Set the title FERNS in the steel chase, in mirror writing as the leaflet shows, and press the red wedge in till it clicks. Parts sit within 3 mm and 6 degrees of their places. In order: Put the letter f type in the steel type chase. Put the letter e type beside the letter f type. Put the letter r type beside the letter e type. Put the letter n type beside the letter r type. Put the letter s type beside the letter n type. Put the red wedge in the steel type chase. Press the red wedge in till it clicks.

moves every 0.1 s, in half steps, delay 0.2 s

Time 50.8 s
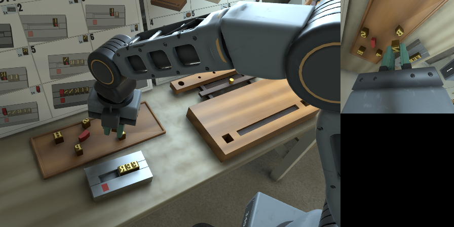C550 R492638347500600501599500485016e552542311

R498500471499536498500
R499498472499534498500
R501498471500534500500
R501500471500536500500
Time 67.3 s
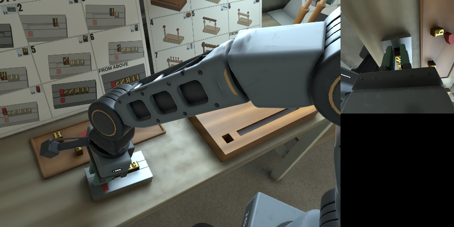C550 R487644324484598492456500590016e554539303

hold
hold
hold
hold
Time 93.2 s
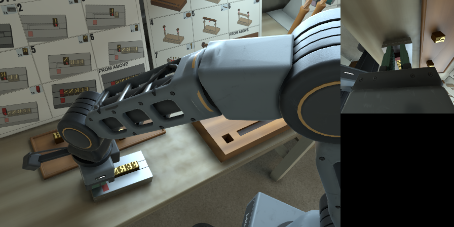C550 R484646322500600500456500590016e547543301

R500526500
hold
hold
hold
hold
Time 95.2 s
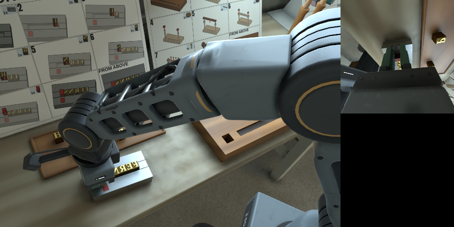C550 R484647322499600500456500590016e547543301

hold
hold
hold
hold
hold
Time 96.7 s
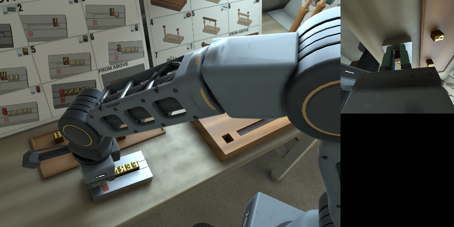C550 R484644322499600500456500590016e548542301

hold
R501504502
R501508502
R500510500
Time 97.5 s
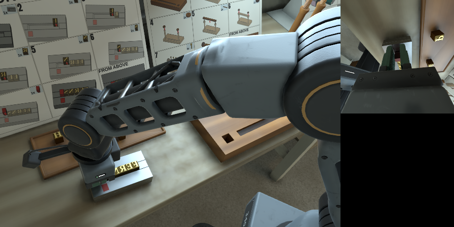C550 R484645322500600500456500590016e548543301

R500504500
hold
hold
hold
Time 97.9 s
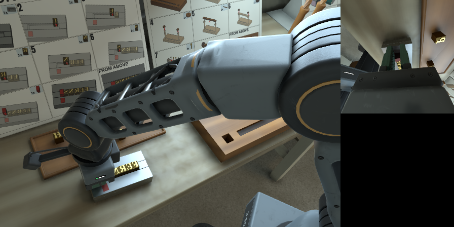C550 R484646322500600500456500590016e547543301

hold
hold
hold
hold
R500500500500500500514
R500500500500500500507
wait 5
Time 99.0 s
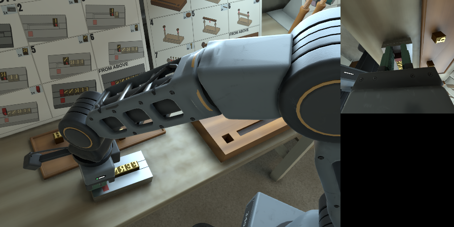C550 R484646322499600500456500590023e547543301

hold
R500494500
R500490500
R501486502
R501484502
R500484500
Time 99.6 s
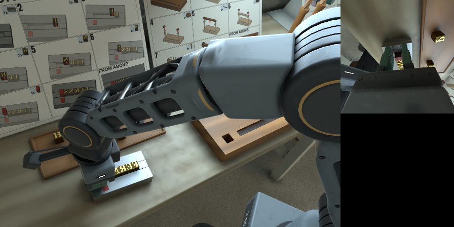C550 R484645322499600500456500590023e547543301

R500488500
R500494500
hold
hold
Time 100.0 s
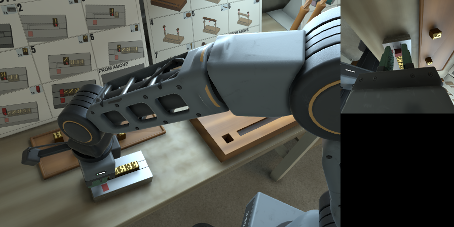C550 R484642322499600500456500590023e549542301

hold
R500500500500500500477
hold
hold
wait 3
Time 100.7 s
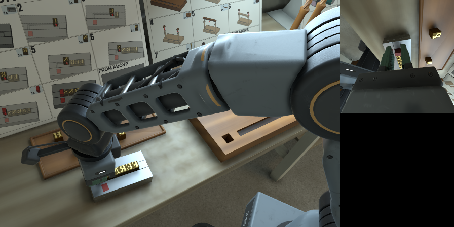C550 R484642322499600500456500590015e549542301

hold
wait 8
R500502500
R500504500
R500506500
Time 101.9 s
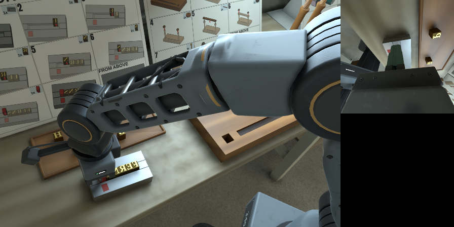C550 R484642322499600500456500590000e549542301

R500506500
R500506500
R500506500
R500510500
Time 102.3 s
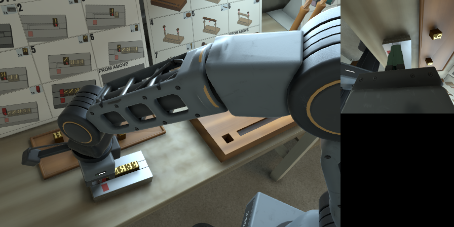C550 R484643322499600500456500590000e549542301

R500510500
R500514500
R500516500
R500520500
R502522499
R502526499
R502528499
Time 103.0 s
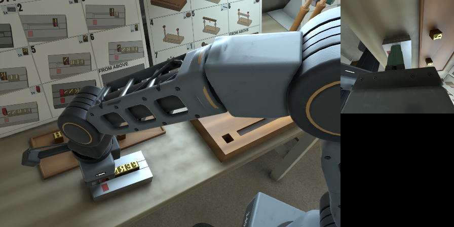C550 R484643322499600500456500590000e548542301

R502530499
R502532499
R502534499
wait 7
R502530499
R502524499
R502518499
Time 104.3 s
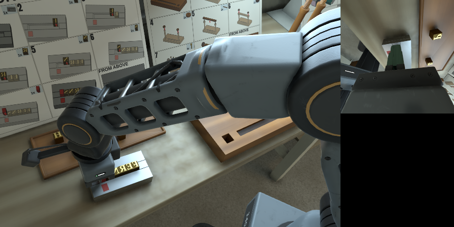C550 R484643322500600501456499590000e548542301

R502512499
R502504499
R502498499
R502494499
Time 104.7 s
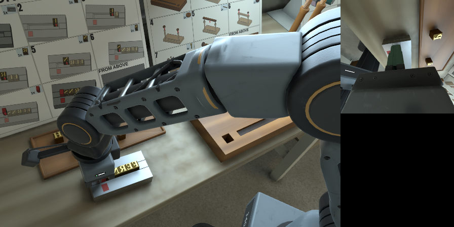C550 R484643322500600500456500590000e548542301

R500490500
hold
hold
R500500500
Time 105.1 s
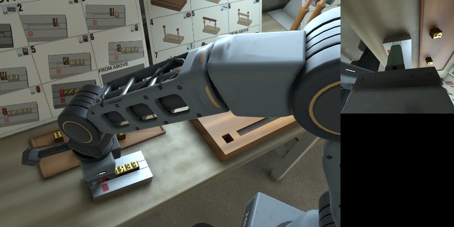C550 R484642322500600500456500590000e549542301

hold
R500500500500500500524
hold
hold
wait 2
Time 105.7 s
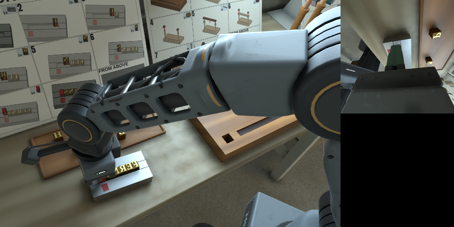C550 R484642322499600500456500590003e549541301

hold
hold
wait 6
R500508500
R500516500
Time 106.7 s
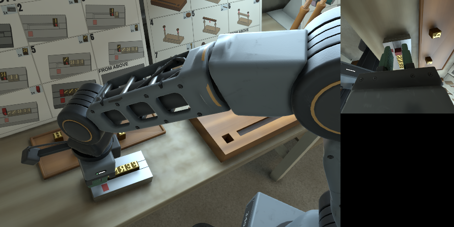C550 R484642322499600500456500590024e549541301

R499520498
R499516498
R500510500
hold
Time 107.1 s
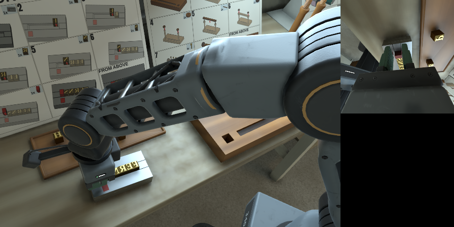C550 R484644322500600500456500590024e548542301

R500500500
hold
R500500500500500500493
hold
R500500500
R500500500500500500493
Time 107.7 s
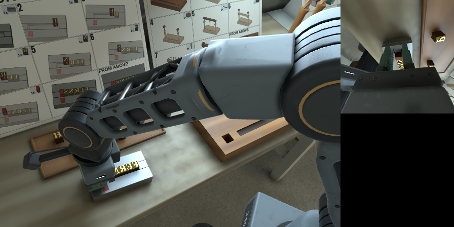C550 R484646322499600500456500590024e547543301

R500500500500500500493
hold
R500500500500500500493
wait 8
R500498500
hold
R500496500
hold
R500494500
hold
hold
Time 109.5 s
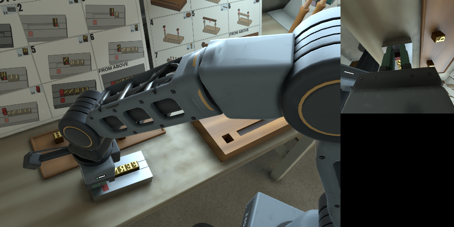C550 R484646322499600499456500590016e547543301

hold
hold
hold
hold
hold
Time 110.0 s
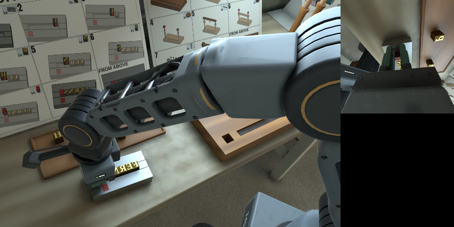C550 R484645322499600500456500590016e548543301

R500498500
R500492500
R500488500
R500488500
R500492500
R500496500
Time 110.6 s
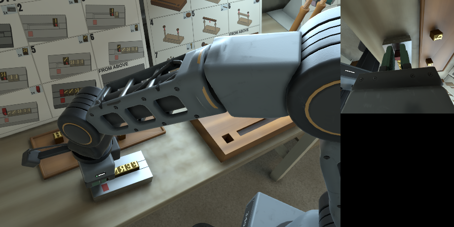C550 R484643322499600500456500590016e548542301

hold
R500502500
R500506500
R500510500
R500512500
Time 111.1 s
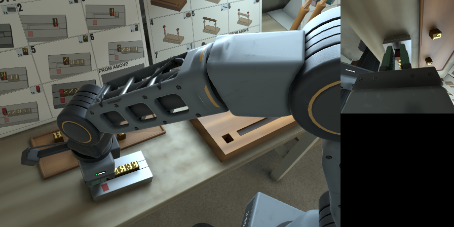C550 R484642322499600500456500590016e549542301

R500510500
R500508500
R500506500
R500506500
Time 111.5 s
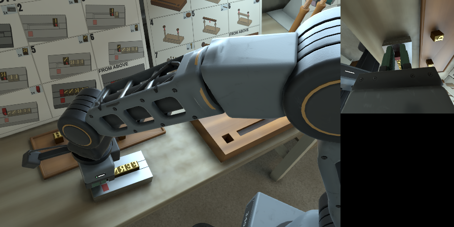C550 R484645322500600500456500590016e548543301

R501506502
R501508502
R500510500
R500512500
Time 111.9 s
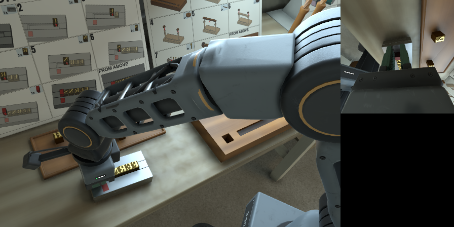C550 R484646322500600500456500590016e547543301

R500514500
R500516500
R500518500
hold
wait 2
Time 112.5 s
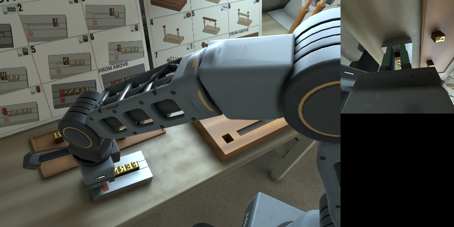C550 R484646322500600500456500590016e547543301

hold
hold
hold
hold
R500516500
R500514500
R500510500
R500506500
R500504500
R500502500
hold
hold
hold
hold
hold
hold
hold
R500500500
hold
R500498500
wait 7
R500498500500500500514
R500500500
hold
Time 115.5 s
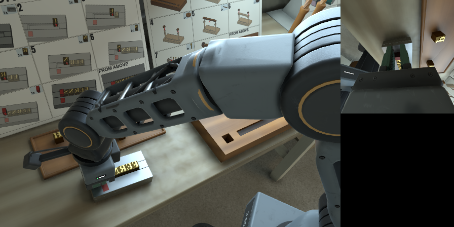C550 R484646322499600500456500590016e547543301

hold
hold
hold
hold
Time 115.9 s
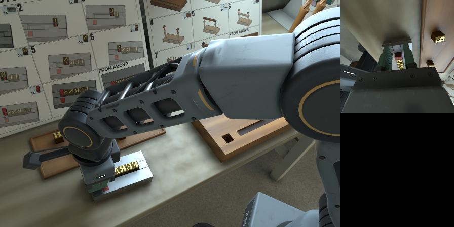C550 R484646322499600500456500590030e547543301

R500490500500500500540
R500478500500500500540
R503460501500500500540
R510450501500500500540
R525450510500500500540
R542454519500500500540
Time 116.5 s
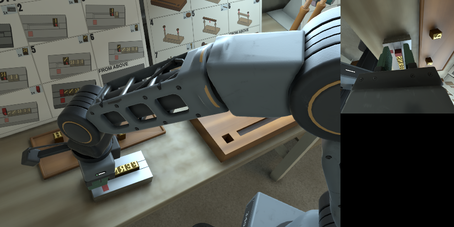C550 R484641322499600500456500590034e549541301

R550458523500500500540
R554460523500500500533
R548466520
R541472517
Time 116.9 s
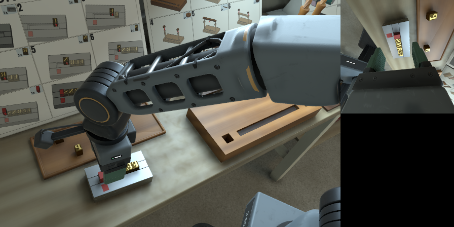C550 R492631325499600500456500590070e559536299

R528480511
R517488508
R508494505
hold
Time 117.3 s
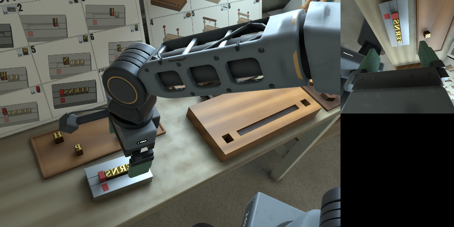C550 R500625329499600500456500590094e567532298

R500500500
hold
hold
hold
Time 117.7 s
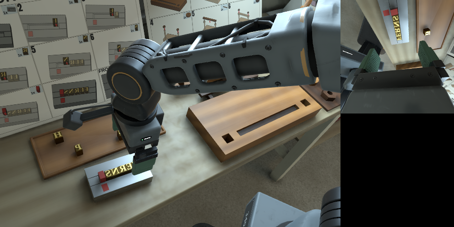C550 R501624330499600500456500590094e568532298

hold
hold
hold
hold
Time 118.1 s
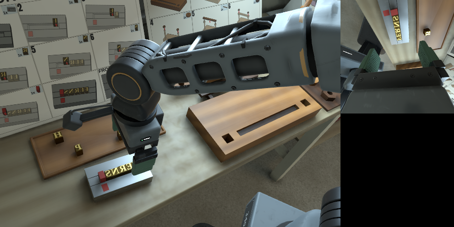C550 R501624330499600500456500590094e568532298

hold
